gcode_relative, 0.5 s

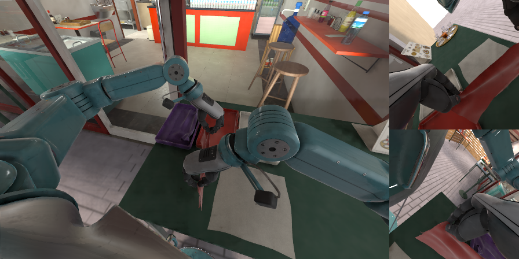R 288 101 176, 0 0 -100, -28 96 0, 0, tips 18 44 122, 22 58 125, 5 54 125. L 468 154 176, 0 0 -100, -28 96 0, 0, tips 13 -45 121, 17 -57 125, 4 -54 122. Base. Head 28 46. Camera 142 38 535, 61 33 -72, 47 -88 0

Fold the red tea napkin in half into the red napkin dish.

T1 G91 G1 X23.5 Y8.4 Z5.0 A2.8 B1.0 C-1.2 S0.0
T2 G91 G1 X23.3 Y6.8 Z4.7 A1.7 B-5.1 C-0.8 S0.0
